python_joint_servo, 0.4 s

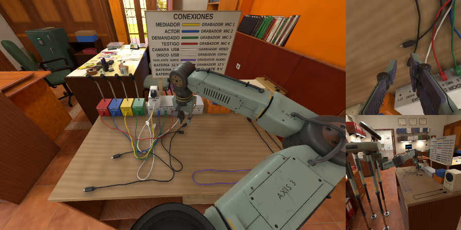R joints 67 106 -75 118 99 -94 83, 672 -59 94, 17 -11 -98, 50 87 -1, 25. Torso joints 616. Base. Head 0 41. Camera 240 0 503, 75 0 -66, 0 -100 0
arm.servo_j([1.165, 1.847, -1.317, 2.056, 1.730, -1.640, 1.446])
arm.gripper.move(0.025)
torso.move(0.616)
base.move(0.000, 0.000, 0.000)
head.move(0.001, 0.719)

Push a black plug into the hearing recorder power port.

arm.servo_j([1.084, 1.839, -1.403, 1.967, 1.673, -1.624, 1.592])
